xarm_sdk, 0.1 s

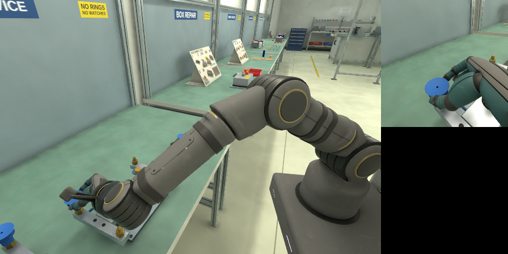R 683 131 926, 78 13 -61, 20 -98 4, 16, tips 14 19 104, 14 57 105, 6 38 53. Base. Camera 374 424 1301, 12 -87 -48, -99 -13 0
arm.set_servo_cartesian([683.3, 130.5, 926.2, 175.8, -52.2, 14.7])
arm.set_gripper_position(168)
arm.move_thumb(14.3, 18.8, 104.3)
arm.move_index(14.2, 56.8, 105.2)
arm.move_middle(5.7, 37.9, 52.5)
base.move(0.0, 0.0, 0.0)

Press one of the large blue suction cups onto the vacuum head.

arm.set_servo_cartesian([683.6, 129.9, 917.7, 173.7, -51.8, 16.4])
arm.set_gripper_position(14)
arm.move_thumb(13.6, 36.0, 99.9)
arm.move_index(15.7, 40.5, 100.3)
arm.move_middle(5.8, 37.5, 52.9)
base.move(0.0, -0.1, 0.0)
